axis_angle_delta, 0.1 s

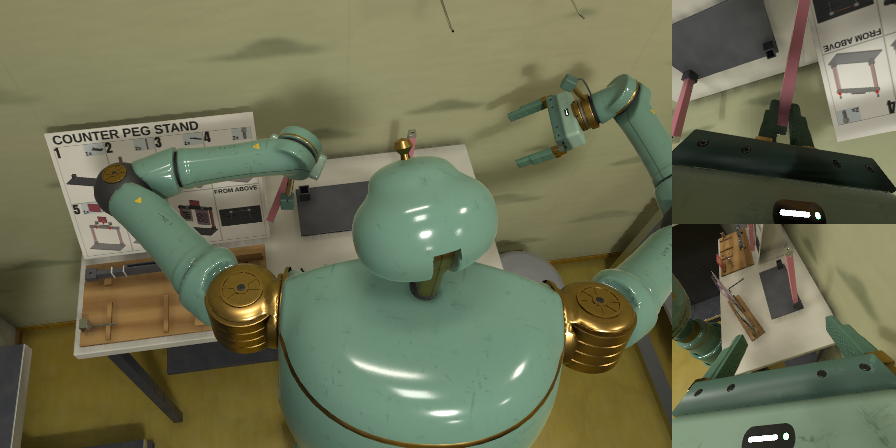R 543 -237 230, -4 82 -57, 100 5 0, 110. L 462 221 230, 54 11 -83, 23 93 28, 15. Base. Camera -277 90 1232, 51 3 -86, 6 -100 0

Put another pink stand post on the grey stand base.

right position: 0.0 0.0 0.0
left position: 1.0 -0.3 0.4; rotation: -0.46 -0.66 0.60 6.7; gripper: 0.0
base: 0.0 0.0 0.0
